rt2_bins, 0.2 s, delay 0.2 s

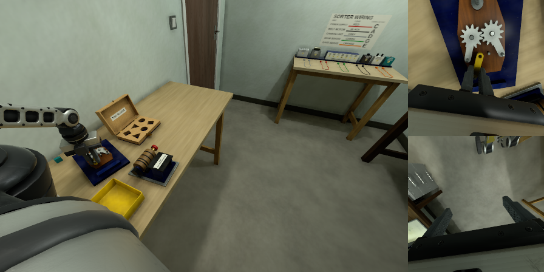R 302 -296 466, 0 0 -100, 0 100 0, 110. L 196 643 46, 0 0 -100, 88 -48 0, 12. Base. Head 34 42. Camera 109 47 540, 62 42 -66, 57 -82 0

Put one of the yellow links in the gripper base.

0 128 128 128 128 128 128 0 128 129 128 128 128 128 255 128 128 128 128 128
